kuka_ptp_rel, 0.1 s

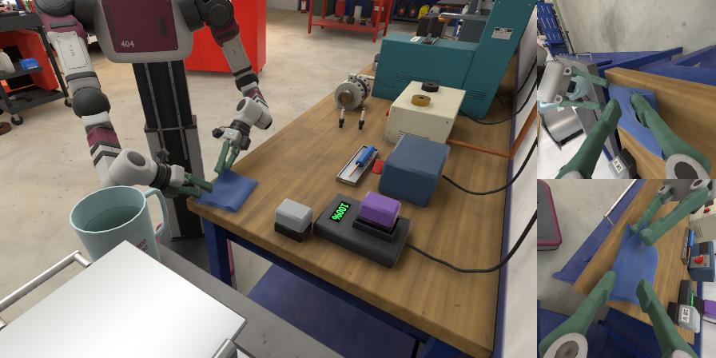R joints 45 -9 25 -130 78 -160, 426 114 914, -29 71 -64, 40 70 59, 34. L joints -22 21 107 -118 49 -143, 345 176 915, 61 -50 -62, -53 33 -78, 18. Torso joints 875. Camera 1132 157 1453, -79 16 -59, 20 98 0

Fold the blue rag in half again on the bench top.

R: PTP_REL {A1 -0.04, A2 -0.01, A3 0.09, A4 -0.04, A5 0.03, A6 0.04}
R: GRIP(34.0)
L: PTP_REL {A1 -0.22, A2 0.25, A3 0.03, A4 0.36, A5 -0.17, A6 -0.17}
